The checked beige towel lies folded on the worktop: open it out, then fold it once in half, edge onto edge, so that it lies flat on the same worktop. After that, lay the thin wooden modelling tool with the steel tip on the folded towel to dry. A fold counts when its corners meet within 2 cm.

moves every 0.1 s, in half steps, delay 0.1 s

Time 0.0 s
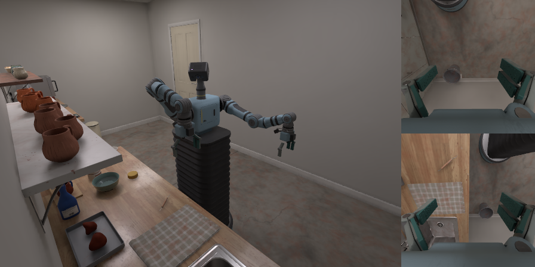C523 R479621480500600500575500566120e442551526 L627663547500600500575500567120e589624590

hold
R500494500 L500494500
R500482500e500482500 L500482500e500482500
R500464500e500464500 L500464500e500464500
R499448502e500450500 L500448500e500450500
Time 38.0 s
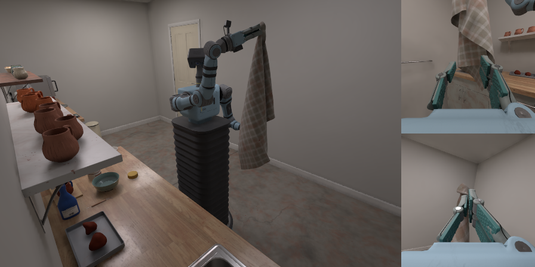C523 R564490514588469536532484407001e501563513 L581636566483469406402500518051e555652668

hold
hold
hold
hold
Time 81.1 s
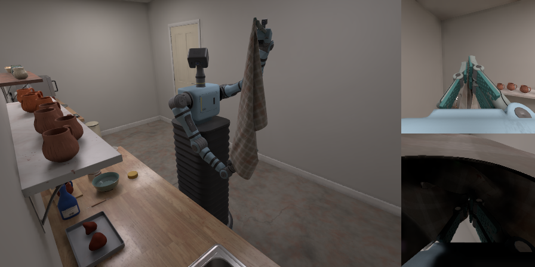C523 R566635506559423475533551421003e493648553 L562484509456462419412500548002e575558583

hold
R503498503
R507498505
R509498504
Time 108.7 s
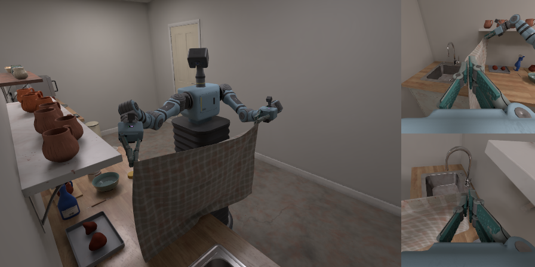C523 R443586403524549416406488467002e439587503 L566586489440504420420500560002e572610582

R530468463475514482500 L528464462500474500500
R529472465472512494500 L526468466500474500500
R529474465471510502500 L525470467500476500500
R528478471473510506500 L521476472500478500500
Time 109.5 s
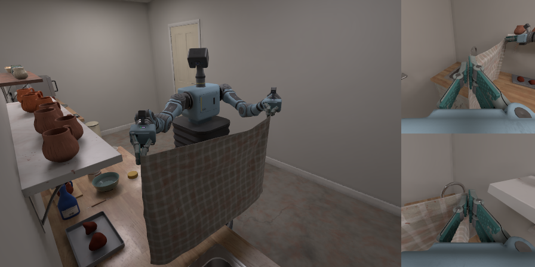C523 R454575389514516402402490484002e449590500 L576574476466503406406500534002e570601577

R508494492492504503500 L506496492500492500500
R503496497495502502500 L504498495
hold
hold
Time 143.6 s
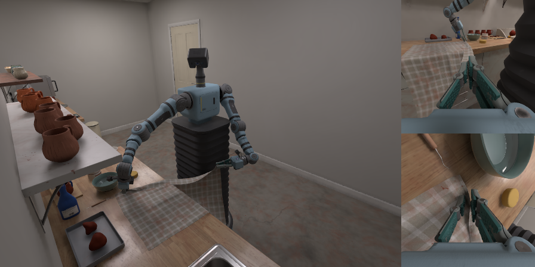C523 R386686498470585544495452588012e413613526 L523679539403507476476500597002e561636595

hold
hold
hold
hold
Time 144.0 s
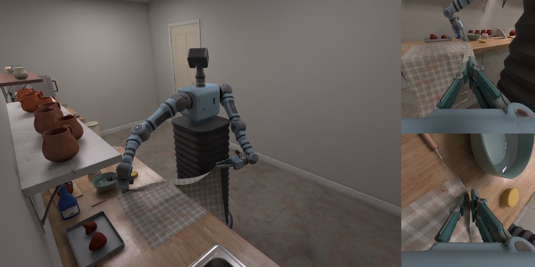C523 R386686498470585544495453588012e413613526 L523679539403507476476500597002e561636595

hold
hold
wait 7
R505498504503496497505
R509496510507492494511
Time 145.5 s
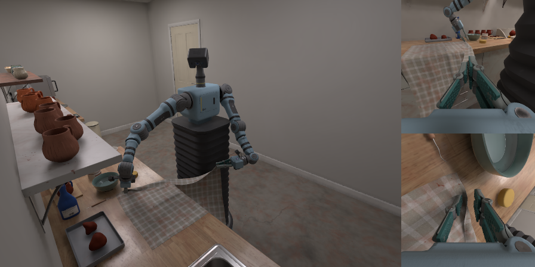C523 R388685500471584546486449585030e411611527 L523679539403507476476500597002e561636595

R516494523511488490500
R518494523510488491505
R518494523509490491500
R518496523509490491504
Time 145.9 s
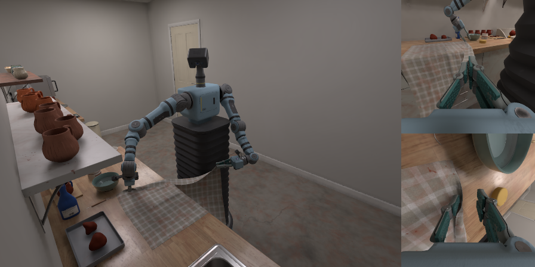C523 R392684505472582549475444579040e408607528 L523679539403507476476500597002e561636595

R517496521508490492500
R515496520507492494500
R510496511504496495500
hold
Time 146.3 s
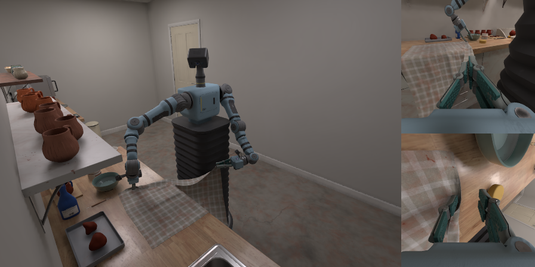C523 R395684509472581551467441574044e407603528 L523679539403507476476500597002e561636595

hold
R499500502
hold
hold
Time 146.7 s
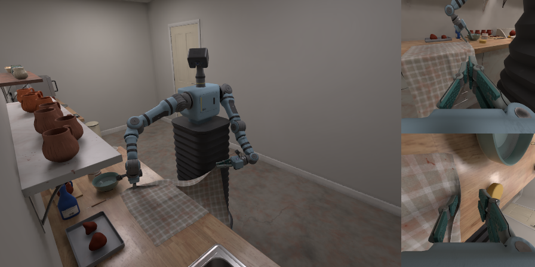C523 R396684509473581552465441573044e407602528 L523679539403507476476500597002e561636595

hold
hold
hold
hold
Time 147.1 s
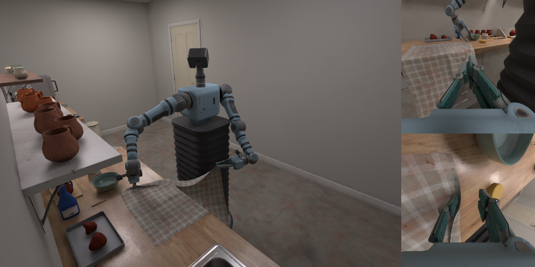C523 R396684509473581552465441573044e407602528 L523679539403507476476500597002e561636595

hold
hold
hold
R505488493503500503500
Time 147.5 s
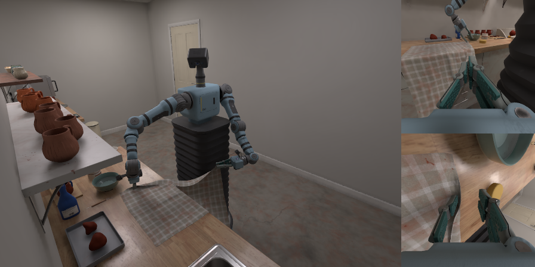C523 R396684509473581552465441573044e407602528 L523679539403507476476500597002e561636595

R509476484504500506500
R518464473505498509500
R526458461505496509491
R540462444494494499500
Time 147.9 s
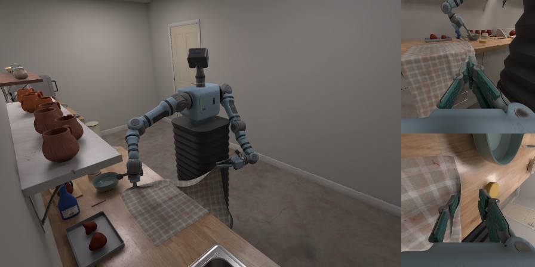C523 R398678505469578554467438571044e408604527 L523679539403507476476500597002e561636595

R555472430482492486483
R564480421477490477500
R568484416476488474492
R563492423475484478500
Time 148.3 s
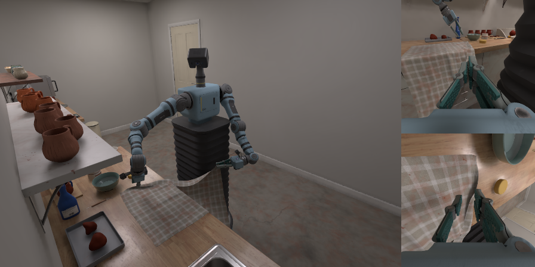C523 R409673491474586543458450575024e412606524 L523679539403507476476500597002e561636595

R553498434476478485495
R547500442478474490500
R547502444477470492495
R546504446476468494500
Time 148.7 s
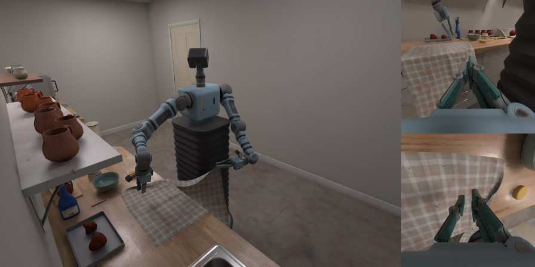C523 R420672478477594526442466574012e417610521 L523679539403507476476500597002e561636595

R546506446476466494500
R546508446476466494500
R545510448476468494492
R547512449476470496500
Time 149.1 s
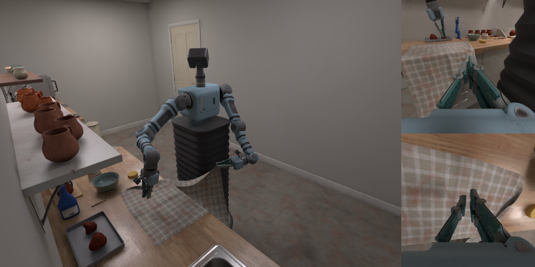C523 R429673467477597506425479562006e420614520 L523679539403507476476500597002e561636595

R546514450474472499500
R546518450470474504500
R549522449468476508500
R550524452468476508500
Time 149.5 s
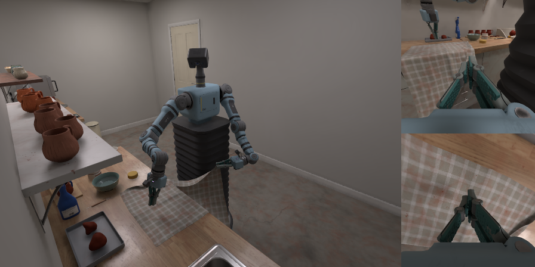C523 R437677457477596484414488550000e425620521 L523679539403507476476500597002e561636595

R547526453468476508500
R541526457469478506500
R532526462476482505500
R519526471486490502500
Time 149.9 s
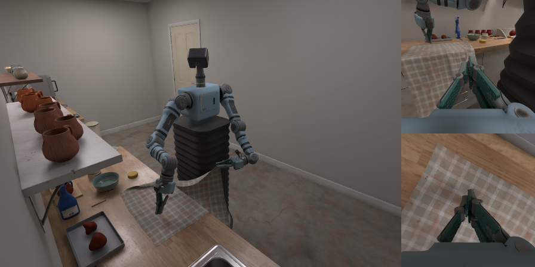C523 R446682448476590463408492539000e432628523 L523679539403507476476500597002e561636595

R510526478
R503518488
hold
R500500500
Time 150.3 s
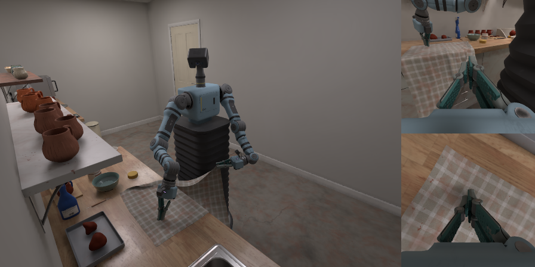C523 R448686444477588458407493536000e437632523 L523679539403507476476500597002e561636595

hold
hold
R500502500
R499506497
R499508497
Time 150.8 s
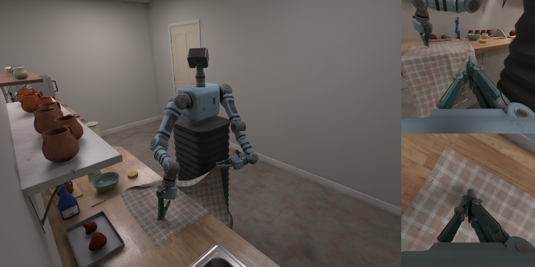C523 R448686444477588458407493536000e437632523 L523679539403507476476500597002e561636595

R499506497
hold
R499506497
R494506493
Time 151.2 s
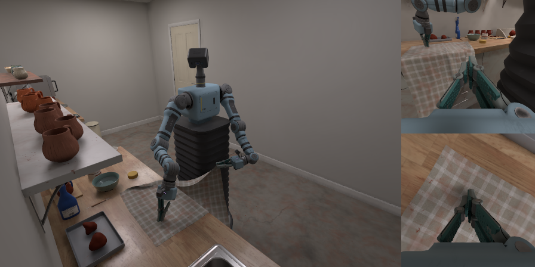C523 R448687444477588458407493536000e438632523 L523679539403507476476500597002e561636595

R489506491
R480504485
R476502481
R472498479
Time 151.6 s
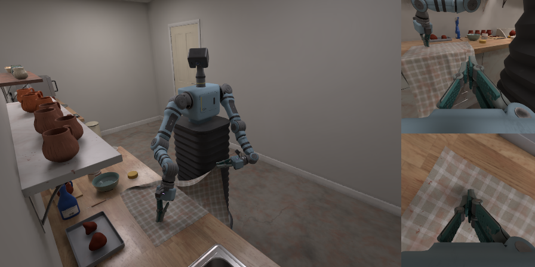C523 R446687442477588458407493536000e438631522 L523679540403507476476500597002e561636595

R472496479
R475494482
R482496486
R491498491
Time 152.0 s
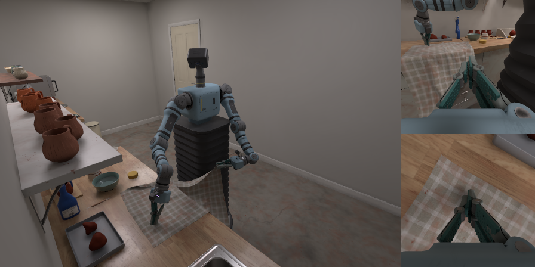C523 R440687438477588458407493536000e438629520 L523679539403507476476500597002e561636595

hold
hold
hold
hold
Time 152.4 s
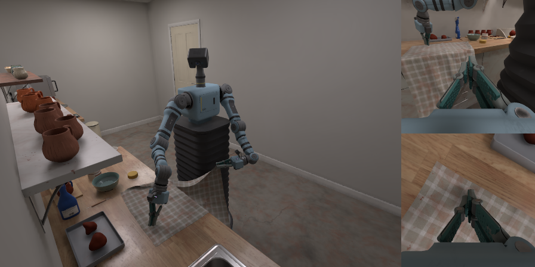C523 R439686437477588458407493536000e438628519 L523679539403507476476500597002e561636595

hold
hold
hold
hold
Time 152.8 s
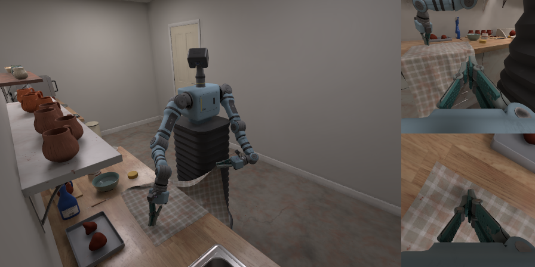C523 R439687437477588458407493536000e438628519 L523679539403507476476500597002e561636595

hold
hold
hold
hold
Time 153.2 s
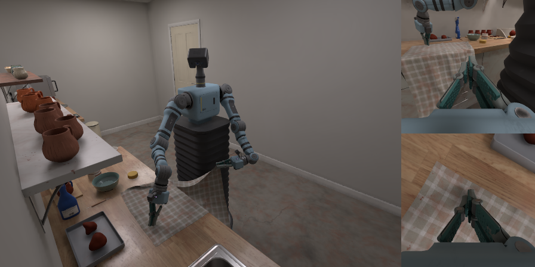C523 R439687437477588458407493536000e438628519 L523679539403507476476500597002e561636595

hold
R499498502500500500514
R501502503
R503506503
R504510502
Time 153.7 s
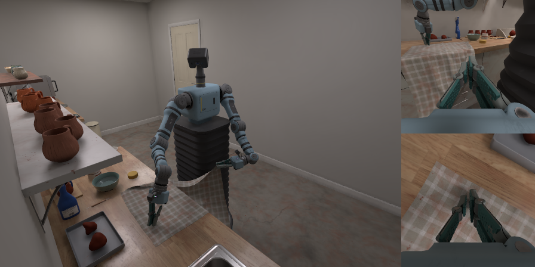C523 R439687437477588458407493536013e438628519 L523679539403507476476500597002e561636595

R500500500
hold
hold
hold
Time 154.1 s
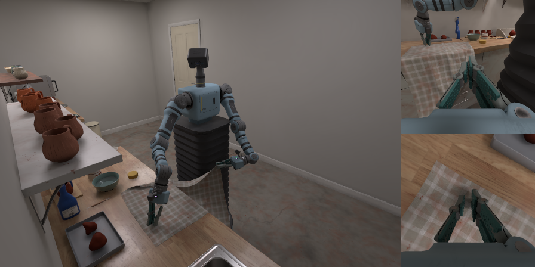C523 R439687437477588458407493536014e438628519 L523679539403507476476500597002e561636595

hold
hold
hold
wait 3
R498502499
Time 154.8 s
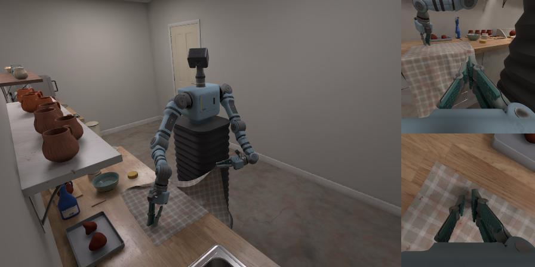C523 R439687437477588458407493536014e439628519 L523679539403507476476500597002e561636595

R499504497
R499506497
R495506496498500499500
R492506492496500500500
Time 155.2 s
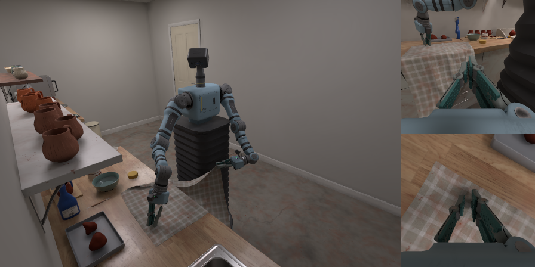C523 R439687437477588458407493536014e439628519 L523679540403507476476500597002e561636595

R486504487496500500500
R480502485495500502500
R475500482495500502500
R476498481492500503500
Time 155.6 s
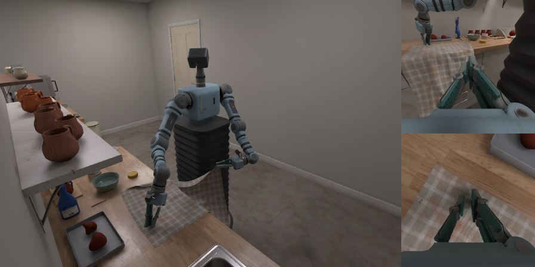C523 R436687434476586455407493536014e439628518 L523679539403507476476500597002e561636595

R479496484
R483496488495500502500
R490496493
R495498498497500501500
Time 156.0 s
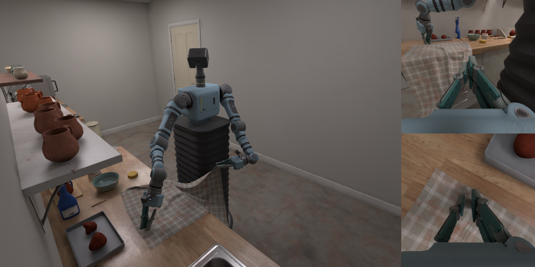C523 R432686431475584452407493537014e439626517 L523679539403507476476500597002e561636595

hold
hold
hold
hold
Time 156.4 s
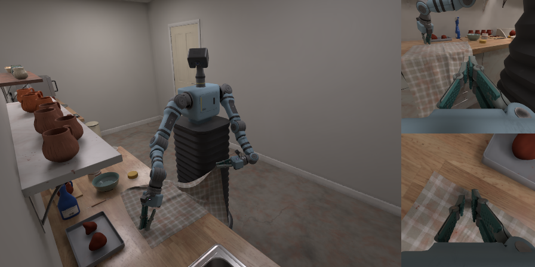C523 R432686431474584452407493537014e438626517 L523679539403507476476500597002e561636595

hold
hold
hold
hold
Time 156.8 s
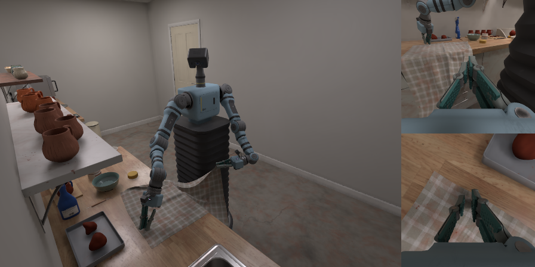C523 R432686431474584452407493537014e438626518 L523679539403507476476500597002e561636595

hold
hold
hold
hold
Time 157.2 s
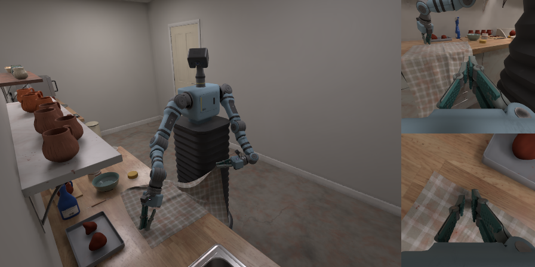C523 R432686431474584452407493537014e438626518 L523679539403507476476500597002e561636595

hold
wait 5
R500502500
R502506501499500502500
R502506501
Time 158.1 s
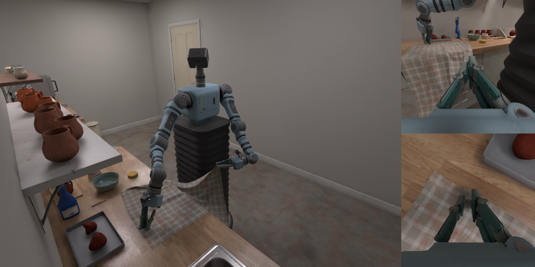C523 R432687431474584452407493537014e439626517 L523679539403507476476500597002e561636595

hold
R497504497
R493504490498500499500
R487504485493498501500
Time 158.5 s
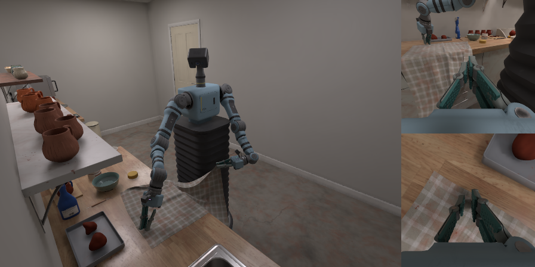C523 R432687431474583451407492537014e439627517 L523679539403507476476500597002e561636595

R484504482488498501500
R481504478486500502500
R480504476485500504500
R481502478485498504500
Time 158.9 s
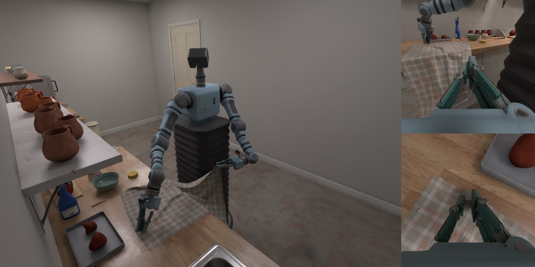C523 R429686427473579445407494537014e440626517 L523679540403507476476500597002e561636595

R484502482488498503500
R485504485490500502500
R490504489493500501500
R494504493
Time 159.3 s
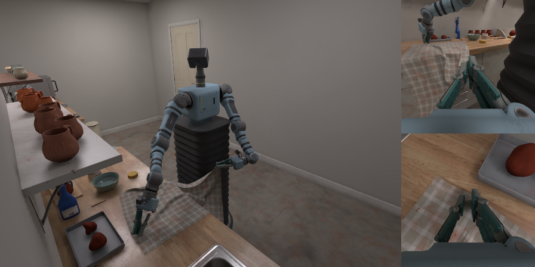C523 R426686424472574439407495537014e440626517 L523679539403507476476500597002e561636595

hold
hold
hold
hold
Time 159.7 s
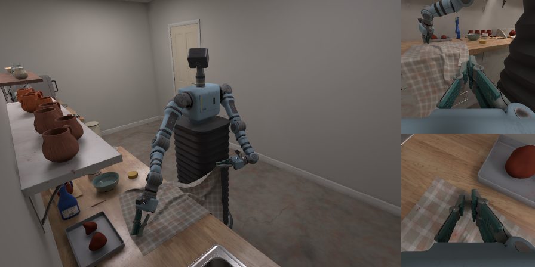C523 R425686423472573438407495536014e441626516 L523679539403507476476500597002e561636595

hold
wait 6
R504504495497498501500 L503508508500498500500
R510504491494498499500 L507516518499496502500
R516504489492496499500 L504526530499494502500
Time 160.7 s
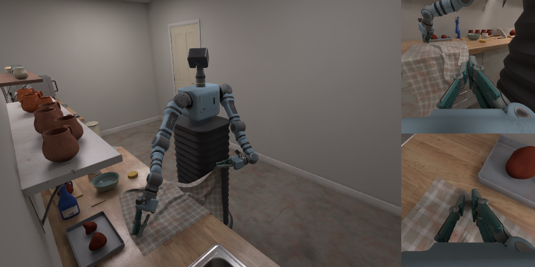C523 R426686423472572437407495536014e441626516 L524680540403507475475500597002e560637596

R517504490492496499500 L500534535501494503500
R518504488489496500500 L493540536501494503500
R516504488487496499500 L487540534500496500500
R517504486488496497500 L484540532500496500500
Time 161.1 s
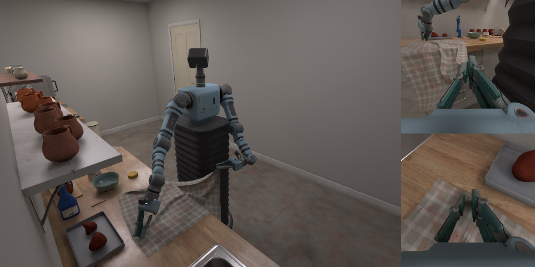C523 R429686420474568431406498534014e443627517 L523687547404505471471500596002e558643603

R518502488488494497500 L482538531500496500500
R517502490490494498500 L484534526500496500500
R515502491492496499500 L487526518501498498500
L493516510
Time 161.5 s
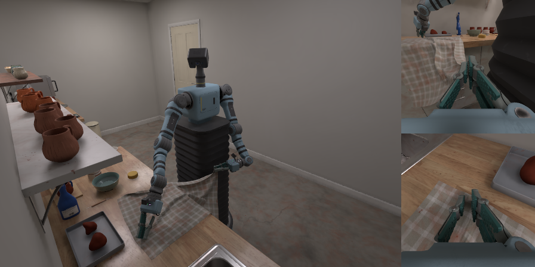C523 R432686418477563426405502531014e444629517 L520694554405504468468500595002e557646607

R505504498 L498506504501500498500
hold
hold
hold
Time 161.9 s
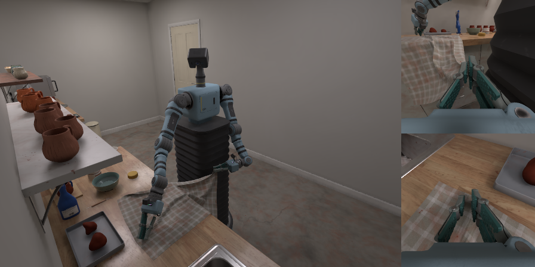C523 R433686418478562425405502530014e444629517 L519695555405506468468500595002e556647608

hold
R500504500500500500500
hold
hold
R503492508503500497506
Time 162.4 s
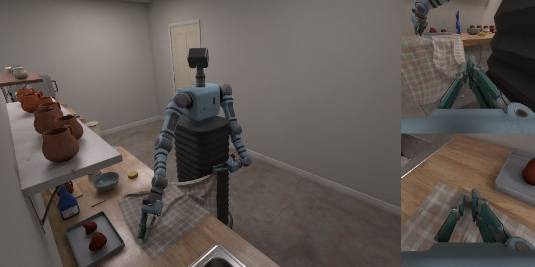C523 R433686418477561424405502530014e445629517 L519695555405505468468500595002e556647608

R507480518507502494517
R516464533510504491500
R521458546515506487512
R524462554522508481500
